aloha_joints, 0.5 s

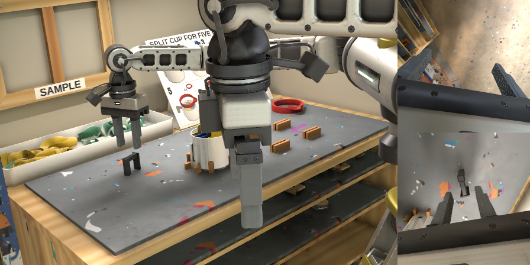R joints 81 39 -72 56 -102 97 -43, 572 -340 949, 0 1 -100, 85 -53 0, 40. L joints -17 122 33 111 123 -91 35, 358 317 1119, 0 0 -100, 0 100 0, 110. Torso joints 406. Base. Camera 410 838 1377, -1 -94 -33, -100 3 -7
[-0.288, 2.126, 0.579, 1.941, 2.148, -1.580, 0.616, 1.00, 1.419, 0.684, -1.254, 0.976, -1.787, 1.685, -0.751, 0.36, 0.406, 0.000, 0.000, 0.000]

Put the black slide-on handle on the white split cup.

[-0.288, 2.125, 0.579, 1.942, 2.148, -1.581, 0.616, 1.00, 1.352, 0.687, -1.265, 0.981, -1.797, 1.612, -0.739, 0.36, 0.406, 0.000, 0.000, 0.000]
